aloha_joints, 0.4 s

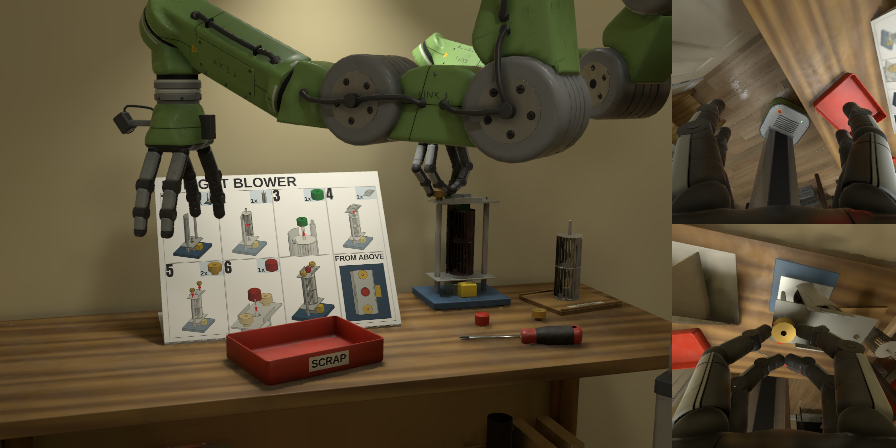R joints 20 30 55 15 126 140 -144, 577 -379 1081, -14 4 -99, -34 -94 1, 24, tips 19 -20 146, 18 20 147, -18 8 142, -18 -7 142. L joints 11 -8 88 34 116 152 -138, 516 280 1113, 0 0 -100, 45 -89 0, 126, tips 18 74 147, 18 -74 147, -18 -74 147, -18 74 147. Torso joints 846. Base. Camera -372 916 1298, 68 -71 -18, -72 -69 0
[0.190, -0.142, 1.539, 0.601, 2.032, 2.658, -2.410, 1.00, 0.018, 0.074, 0.147, 0.018, -0.074, 0.147, -0.018, -0.074, 0.147, -0.018, 0.074, 0.147, 0.348, 0.529, 0.967, 0.261, 2.196, 2.440, -2.515, 0.19, 0.019, -0.020, 0.146, 0.018, 0.020, 0.147, -0.018, 0.008, 0.142, -0.018, -0.007, 0.142, 0.846, 0.000, 0.000, 0.000]

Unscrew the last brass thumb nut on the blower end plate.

[0.190, -0.142, 1.539, 0.601, 2.032, 2.658, -2.410, 1.00, 0.018, 0.074, 0.147, 0.018, -0.074, 0.147, -0.018, -0.074, 0.147, -0.018, 0.074, 0.147, 0.378, 0.505, 0.816, 0.550, 2.225, 2.568, -1.687, 0.29, 0.019, -0.026, 0.146, 0.018, 0.026, 0.147, -0.018, 0.022, 0.145, -0.018, -0.022, 0.145, 0.846, 0.000, 0.000, 0.000]
